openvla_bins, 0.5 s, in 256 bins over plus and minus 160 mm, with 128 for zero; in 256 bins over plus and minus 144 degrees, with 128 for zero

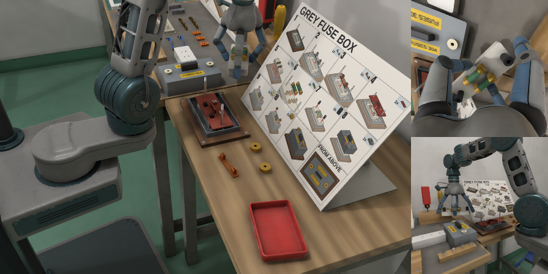R 97 -233 1106, -1 76 65, 99 9 -9, 50, tips 0 -34 156, 97 0 156, 0 35 157, -97 0 156. Base. Camera 633, 0 -76 -65

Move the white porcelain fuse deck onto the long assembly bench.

137 146 172 128 130 130 56 128 128 128 128 128 128 128 128 128 128 128 128 128 128 128
